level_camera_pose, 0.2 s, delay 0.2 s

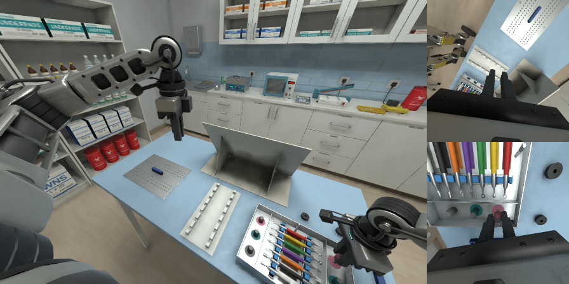R 361 493 157, 0 100 0, 32 0 95, 17. L -103 217 369, 0 100 0, 12 0 99, 14. Base. Camera 538, 0 55 83, 100 0 0
R590623289500600500532500595017 L474554342500600500512500599014 B500500500

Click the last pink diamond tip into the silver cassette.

R590627289500600500532500595010
